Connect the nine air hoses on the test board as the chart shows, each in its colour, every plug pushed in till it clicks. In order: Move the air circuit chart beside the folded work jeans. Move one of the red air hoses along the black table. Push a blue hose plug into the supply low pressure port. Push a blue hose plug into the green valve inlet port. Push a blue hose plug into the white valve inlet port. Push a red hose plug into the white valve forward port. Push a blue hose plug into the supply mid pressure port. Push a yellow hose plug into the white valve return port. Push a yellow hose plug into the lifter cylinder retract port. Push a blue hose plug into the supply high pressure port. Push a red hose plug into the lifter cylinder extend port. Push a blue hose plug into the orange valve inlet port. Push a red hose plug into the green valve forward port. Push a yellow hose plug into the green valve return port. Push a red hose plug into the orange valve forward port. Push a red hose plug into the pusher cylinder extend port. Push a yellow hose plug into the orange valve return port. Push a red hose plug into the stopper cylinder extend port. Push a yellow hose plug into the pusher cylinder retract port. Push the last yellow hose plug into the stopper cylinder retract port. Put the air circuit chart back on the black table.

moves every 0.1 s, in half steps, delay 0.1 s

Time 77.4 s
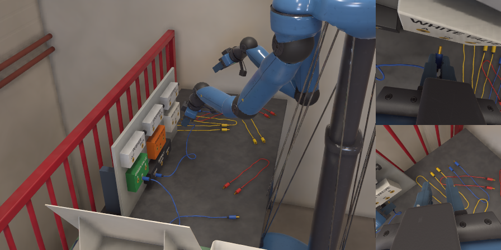C531 R529704712447567552570500571028e612696630 L489753671465588534526475593012e546682583

hold
hold
hold
hold
hold
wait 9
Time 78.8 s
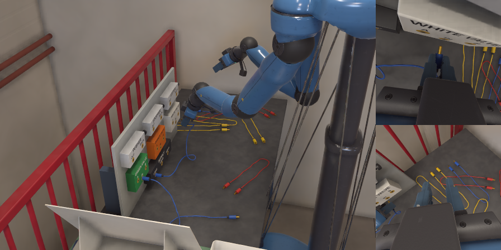C531 R529704712447567552570500571028e612696630 L489753671465588533526475593012e546682583

hold
hold
L495498504500502497500
L489494509499502496500
L489494509499500496500
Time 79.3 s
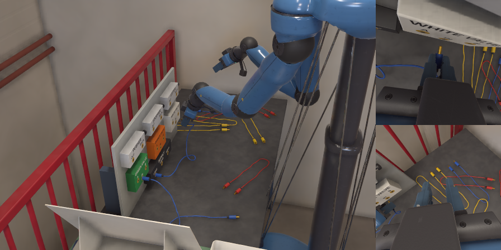C531 R529704712447567552570500571028e612696630 L488753672466588534526474593012e545681584

L492496506
L492498503
L492498503
L490500503
L487500503
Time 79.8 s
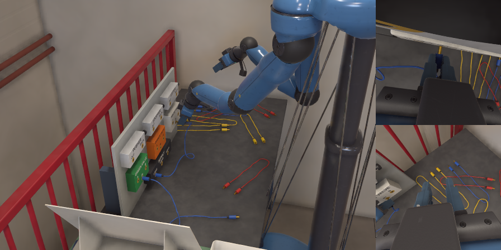C531 R529704712447567552570500571028e612696630 L486752673468589533525474593012e543678586

L481498505
L476498505
L478498507
L478500507
L480500507
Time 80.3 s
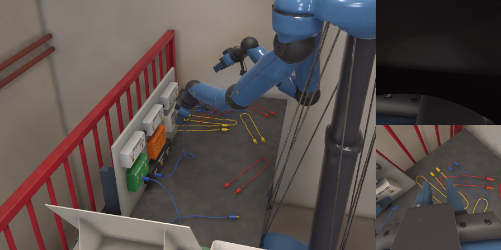C531 R529704712447567552570500571028e612696630 L483752674469589533526474593012e539675589

hold
L488496504
L495496504
L500496503
L503498500
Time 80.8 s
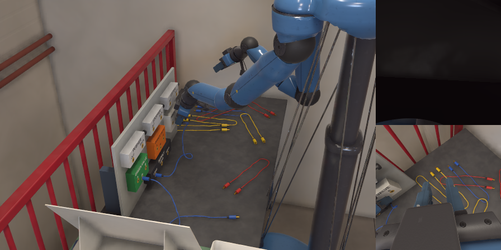C531 R529704712447567552570500571028e612696630 L482752674469589533526475593012e539675589

L503498500501500502500
hold
L503498500
hold
L503498500500500500516
hold
